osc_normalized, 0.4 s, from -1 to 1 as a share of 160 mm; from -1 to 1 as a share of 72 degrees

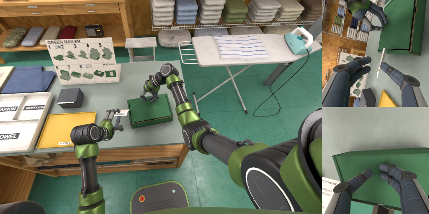R 630 -44 99, 1 24 -97, 1 -97 -24, 15, tips 0 -15 145, 12 17 147, -12 17 147. L 511 130 175, 84 -35 -42, -47 -6 -88, 20, tips 0 19 145, 12 -17 146, -12 -17 146. Base. Camera 98 -12 850, 52 -11 -85, -20 -98 0

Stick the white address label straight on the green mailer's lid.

[0.039, -0.129, 0.261, 0.000, 0.000, 0.000, 0.58, 0.000, 0.000, 0.000, 0.000, -0.028, -0.002, 0.000, -0.059, -0.015, 0.119, -0.356, 0.079, -0.002, -0.005, 0.058, 0.68, 0.000, 0.000, 0.000, 0.000, 0.000, 0.000, 0.000, 0.000, 0.000, 0.000, 0.000, 0.000]
